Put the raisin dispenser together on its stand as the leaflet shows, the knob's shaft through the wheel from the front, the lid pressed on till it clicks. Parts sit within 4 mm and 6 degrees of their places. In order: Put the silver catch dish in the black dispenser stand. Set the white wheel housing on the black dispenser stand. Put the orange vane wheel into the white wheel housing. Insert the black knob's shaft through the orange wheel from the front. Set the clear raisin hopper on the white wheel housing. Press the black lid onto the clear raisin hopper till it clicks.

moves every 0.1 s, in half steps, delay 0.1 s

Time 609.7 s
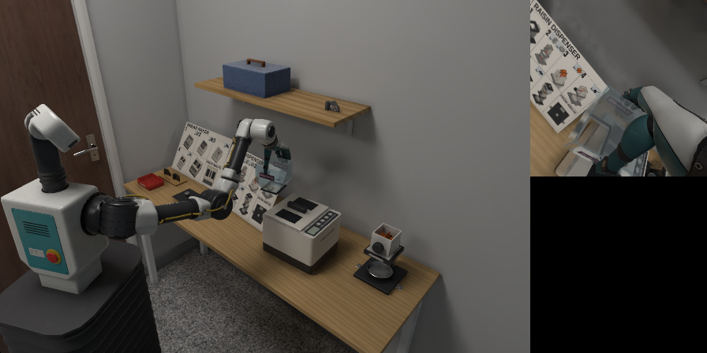C528 R514664583501600502550498587096t516482620i521610622m504605625r487605622l472603603e462668518

B501452480
B501448479
B501444477
B501444476
B501443476
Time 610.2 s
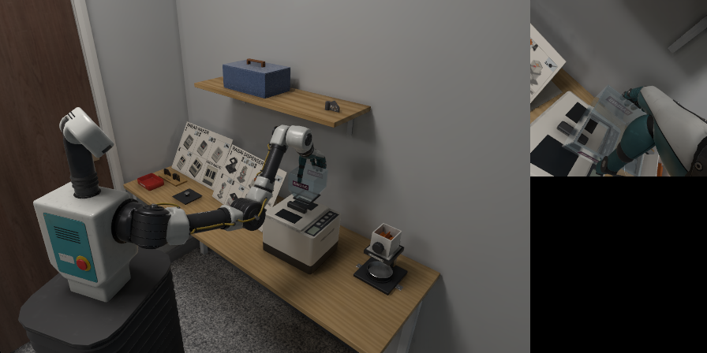C528 R545664566501600502556498583096t516482620i521610622m504605625r488605622l472603603e485668506

B501443476
B500445478
R493492499500500500500 B500447478
B501451480
B501456481
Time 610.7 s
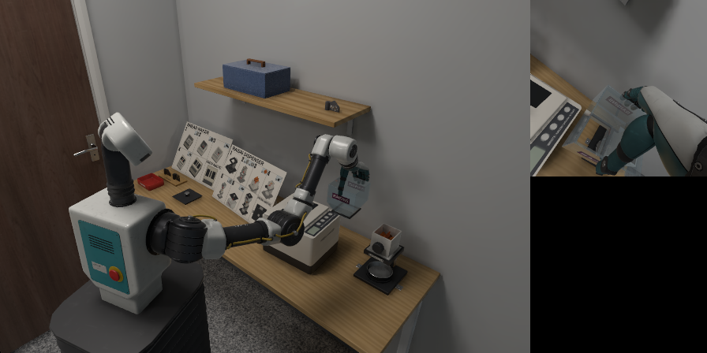C528 R580664542501600502562498578096t516482620i521610622m504605625r488605622l472603603e515668488

Rt495519503m500490501 B501462484
B501468487
B501475490
B500483493
B500490495
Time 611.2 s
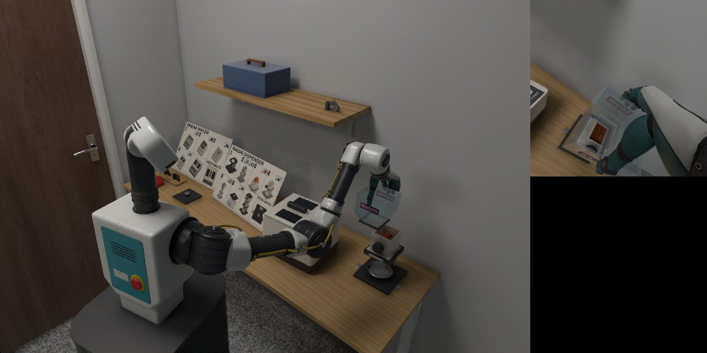C528 R601664526501600502566498575096t516484620i521610622m504605625r488605622l472603603e535668474

Ri501475506r501490502
hold
hold
R499496498
hold
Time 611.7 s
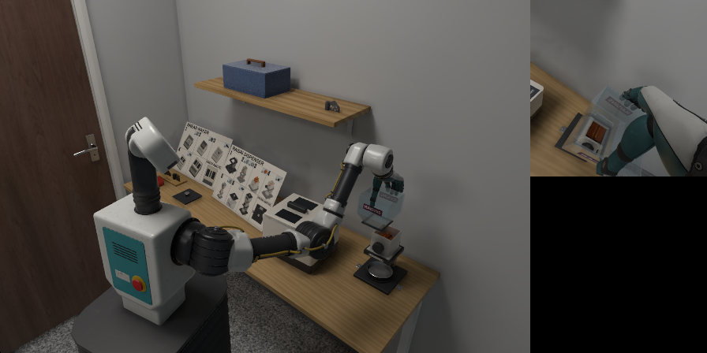C528 R601664525501600502567498575096t516483620i522609623m505605625r488604623l472602603e536668473

hold
hold
hold
hold
R517490503
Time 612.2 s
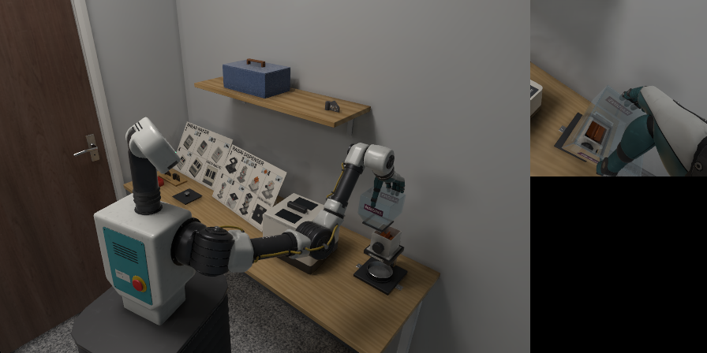C528 R601664525501600502567498575096t516483620i522609623m505605625r488604623l472602603e536668472

R540488506
R552494509502498499500
R547506507
R528518505
R511524500499500498500
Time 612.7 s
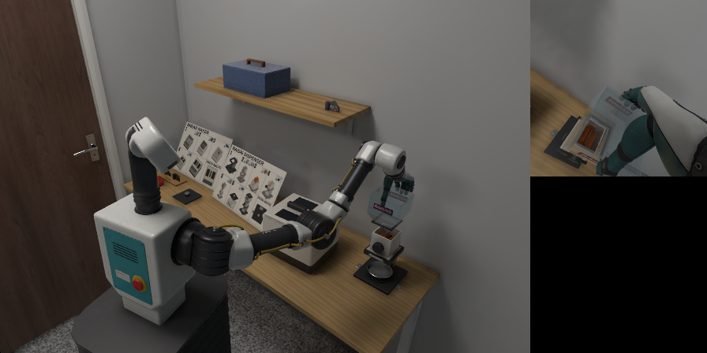C528 R612665527501600503566497575096t516482620i522609623m505605625r488604623l472602603e537659475

R497518499
R495506498
Rt496519504i499477505r500491502
hold
hold
R498502505495500498500
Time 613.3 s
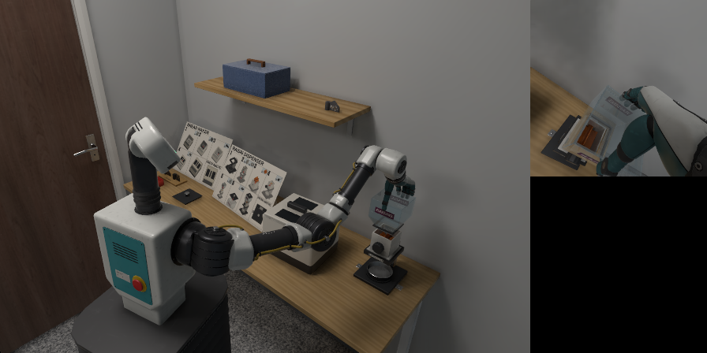C528 R612668527501600502566497575096t515482620i521608623m504604625r488604623l472602604e537661474

R498508514488502497500i500480505r500492502
R498512521483502497500
R496510520483502497500
R497512512488500497500
R495512504493500499500
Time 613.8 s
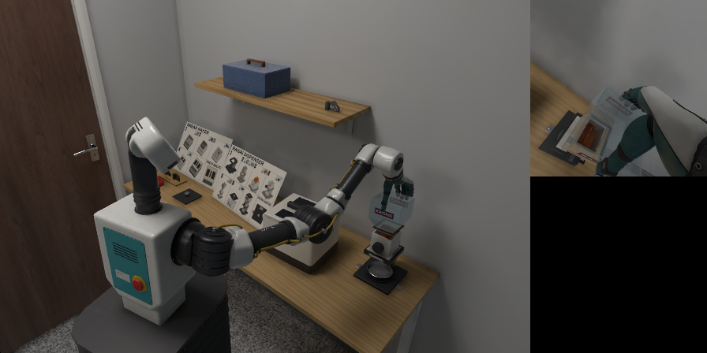C528 R612671530503600493567503574096t515482620i521608623m504604625r488604623l472602604e534657479

R497512499
R497510499
hold
hold
R494496505
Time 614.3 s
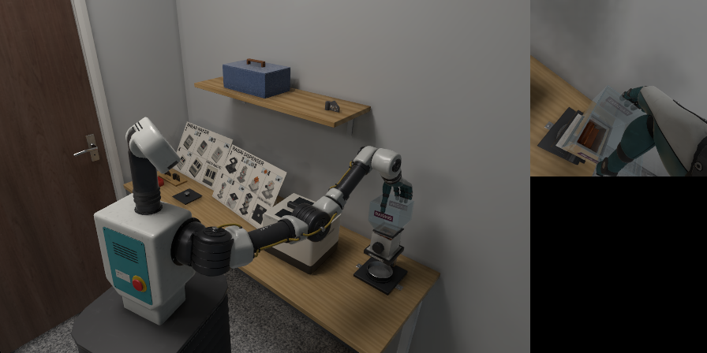C528 R613675531503599490567505574096t515482620i521608623m504604625r488604623l472602604e534658480

R493496510
R494498511
R496498506503500501500
R498500496509500500500t497520504i500478505l499499500
R499502487515500500500
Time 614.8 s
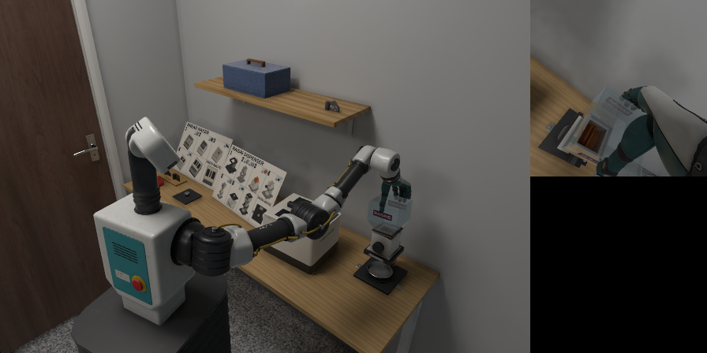C528 R612675533503600491567505574096t515482620i521608623m504604625r488604623l472602603e533657481

R498506481517500499500i500479505m501491501l499502499
R497506479515500500500l500503498
R496506482512500501500
R497506484509500500500l501498501
R498504490l500497502
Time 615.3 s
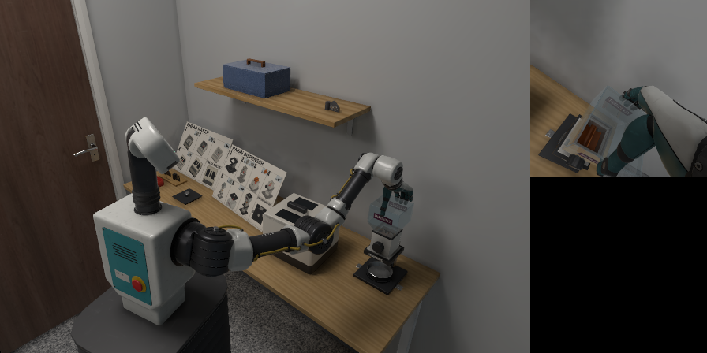C528 R612676529503600501567497575096t515482620i521608623m505604625r488604623l472603603e536666474

R497504493l499499501
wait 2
Rl500498501
Rt500511503i500490503m500495500r500496501l500499501
Rt499500500i500500501m500499500r500500501l500501500
Rt500498499i500502499m500502500r500502499l500502499
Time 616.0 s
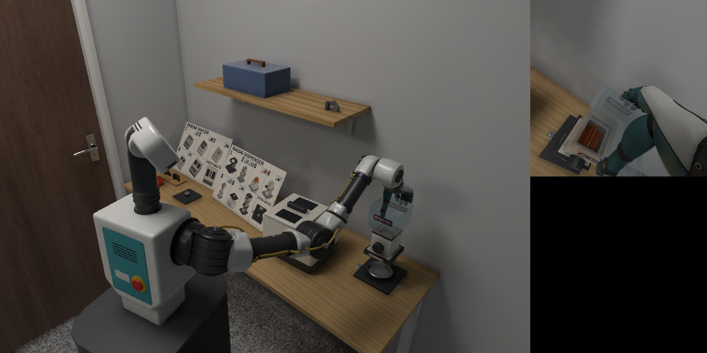C528 R612676528503600503567496575096t516482620i522609622m505605625r488605623l472602603e536667472

R497504499t501495497i500502498m500504498r500504498l500503498
Rt504492494i500506494m500511493r500512492l499511492
Rt498486488i499513488m500519487r500519487l498519484
Rt495488488i499513487
Ri500507494m499510494l498510490
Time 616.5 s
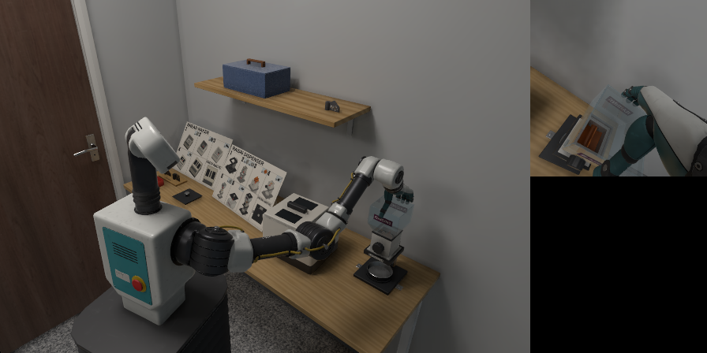C528 R612677528503600503567496574096t519472614i521618616m505616619r488617616l472612597e536668472

Rt497499495m499503498r500503497
Ri500499502
Rt500500498
Rt501500499
Rt502500499
Rt503500499
Rt503500500
hold
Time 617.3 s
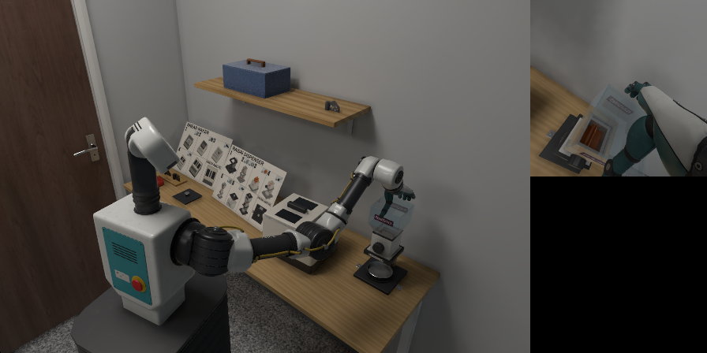C528 R612677528503600503567496574096t513465606i521625611m504626612r488626608l471619590e536668472

Rt502501500
Rt501501501
Rt501502501
Rt501502502
hold
Rt501502502
Rt500502502
hold
Rt500502502
Rt500502501
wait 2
R497484499
R497462499t499502501
R497440499t499501501
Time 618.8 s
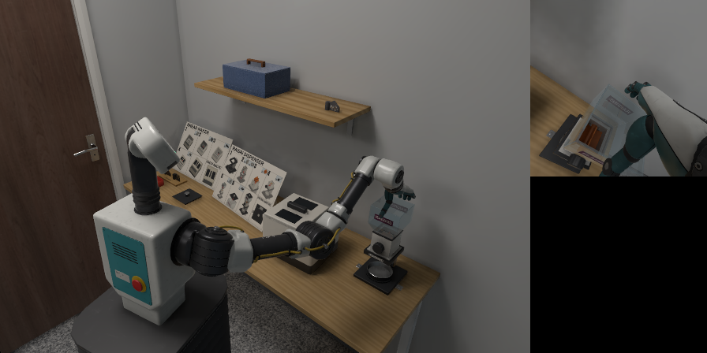C528 R612676528502600503567496575096t516466608i521625611m504626612r488626608l471620590e536668472

R495428498t499501502
R490424502501500497500t500501502
R486426513503500497500
R473438534507498492500
R455456557513498490500
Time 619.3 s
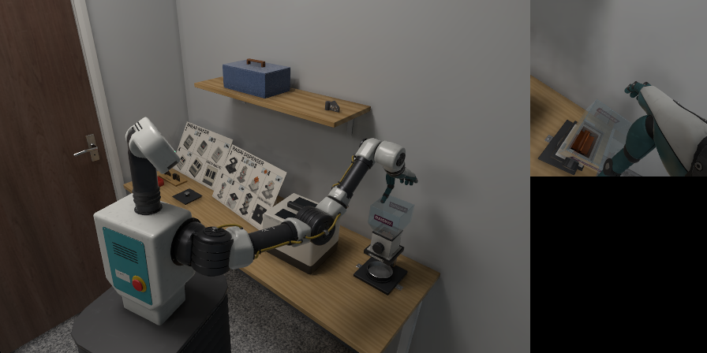C528 R611659531505600505566493575096t515468610i521625611m504626612r488626608l471620590e536656478

R445478568514498487500
R443494563513498490500
R447514552510498493500
R447534548506500495500
R449556543505500498500
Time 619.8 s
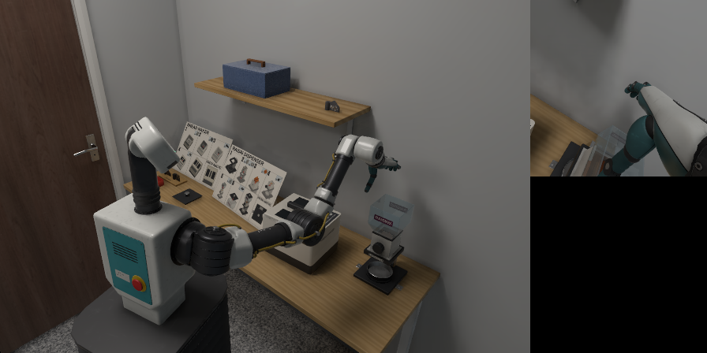C528 R600659545512598514564481574096t515468610i521625611m504626612r488626608l471620589e530664483

R452570535503502497500
R459572525l500502498
R466560517
R478536510
R488516503
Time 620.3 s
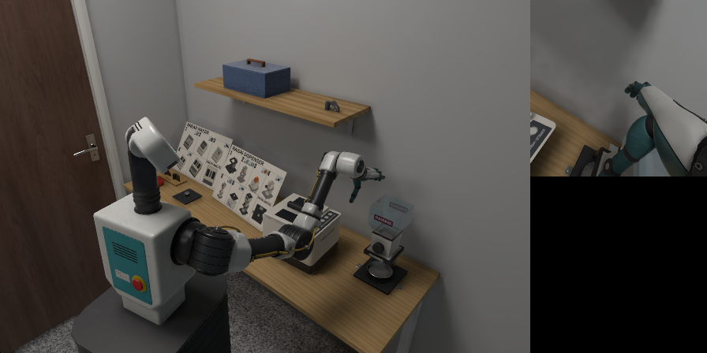C528 R590675552514598516565479573096t515468610i521625611m504626612r488626608l471622588e522680483

hold
hold
hold
B502505504
B504514512
B508525521
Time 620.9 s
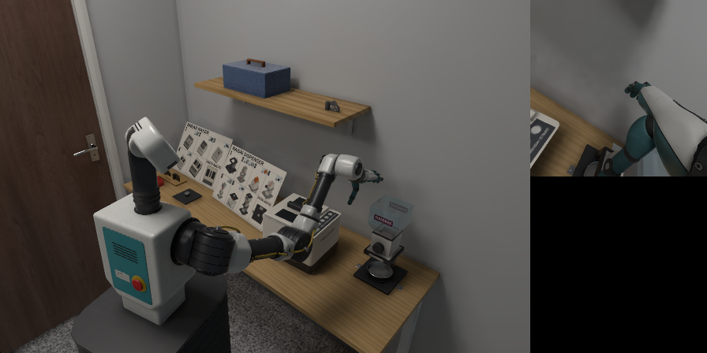C528 R589676553513598516564479574096t515468610i521625611m504626612r488626608l470622587e520680486

B511535529
B514544536
B515552543
B517559548
B518564553
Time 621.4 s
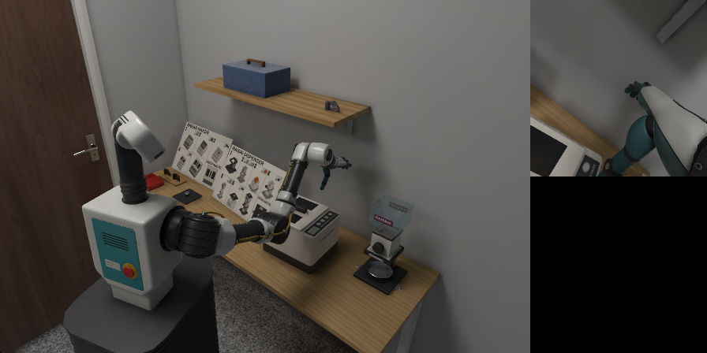C528 R563675584512598517556479580096t515468610i521625611m504626612r488626608l470622587e502680508

B518566555
B519569558
B519569557
B518566554
B518564552
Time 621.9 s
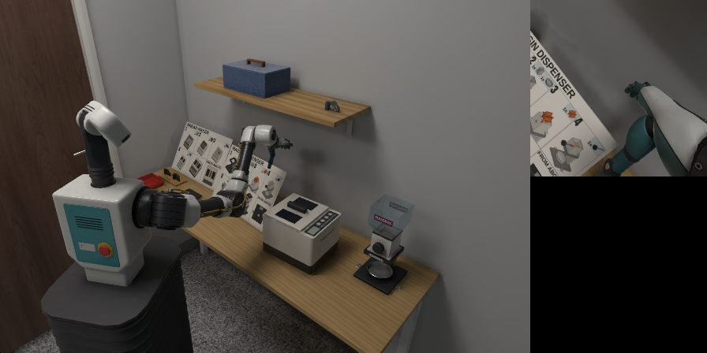C528 R506675631508598519539479590096t515468610i521625611m504626612r488626608l470622587e462681544

B516557548
R500496496 B514550542
B512542536
B510534528
B508523520
